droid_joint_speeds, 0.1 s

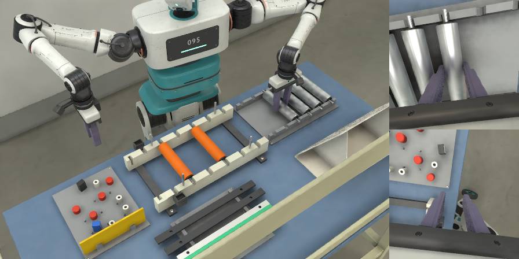R joints 44 119 -41 132 -70 81 -78, 250 -430 159, 0 0 -100, -99 -16 0, 39. L joints 93 85 -109 138 -101 80 -117, 285 322 26, 0 0 -100, 16 -99 0, 39. Torso joints 380. Base. Camera 1283 -492 1248, -62 27 -74, 42 91 -2

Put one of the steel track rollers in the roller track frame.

[0.00, 0.01, 0.00, 0.00, 0.00, 0.00, 0.00, 0.70, 0.04, 0.02, 0.05, 0.02, 0.06, 0.06, -0.01, 0.77, 0.000, 0.000, 0.000, 0.00]
